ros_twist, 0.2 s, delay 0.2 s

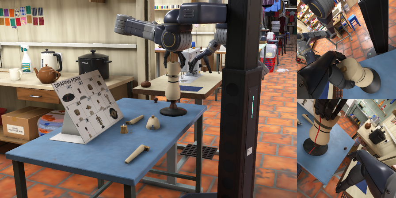R 330 -331 220, 0 1 -100, 86 50 0, 96, tips 15 -12 123, 21 106 124, 4 106 125, -13 106 122, -28 105 102. L 355 -101 276, -2 0 -100, 83 56 -2, 73, tips 15 -5 124, 21 -93 126, 4 -94 125, -13 -88 122, -28 -90 109. Base. Camera -770 1260 520, 68 -70 -24, -72 -70 -1

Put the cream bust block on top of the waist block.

right_twist: {linear: {x: 0.000, y: 0.000, z: 0.000}, angular: {x: 0.00, y: 0.00, z: 0.00}}
right_gripper: {position: 0.096}
right_thumb: {thumb_x: 0.000, thumb_y: 0.000, thumb_z: 0.000}
right_index: {index_x: 0.000, index_y: 0.000, index_z: 0.000}
right_middle: {middle_x: 0.000, middle_y: 0.000, middle_z: 0.000}
right_ring: {ring_x: 0.000, ring_y: 0.000, ring_z: 0.000}
right_little: {little_x: 0.000, little_y: 0.000, little_z: 0.000}
left_twist: {linear: {x: 0.001, y: 0.002, z: -0.025}, angular: {x: 0.00, y: 0.00, z: 0.00}}
left_gripper: {position: 0.059}
left_thumb: {thumb_x: -0.005, thumb_y: 0.003, thumb_z: 0.001}
left_index: {index_x: 0.000, index_y: 0.000, index_z: 0.000}
left_middle: {middle_x: 0.000, middle_y: 0.000, middle_z: 0.000}
left_ring: {ring_x: 0.000, ring_y: 0.000, ring_z: 0.000}
left_little: {little_x: 0.000, little_y: 0.000, little_z: 0.000}
cmd_vel: {linear: {x: 0.000, y: 0.000}, angular: {z: 0.00}}
